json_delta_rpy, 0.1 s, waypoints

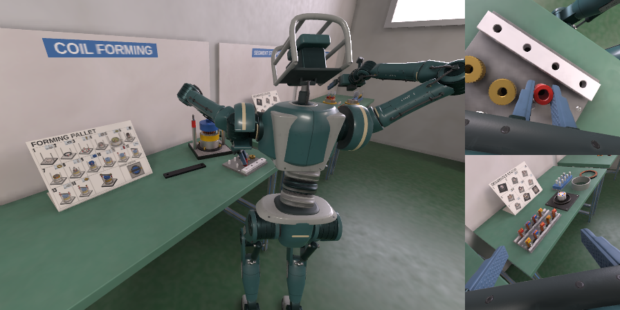R 403 -321 444, 89 0 -47, 1 -100 0, 110. L 334 166 39, -15 -40 -90, -93 37 -1, 24. Base. Camera -742 275 599, 90 -3 -43, -2 -100 2

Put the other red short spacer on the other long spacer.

{"right": {"position": {"x": 0.0, "y": -0.5, "z": -0.7}, "rotation": {"roll": -0.8, "pitch": 0.4, "yaw": 0.2}}, "left": {"position": {"x": 0.0, "y": 0.2, "z": 24.5}, "grip": 0.00}, "base": {"forward": -0.3, "left": 0.5, "turn_left": 0.0}}
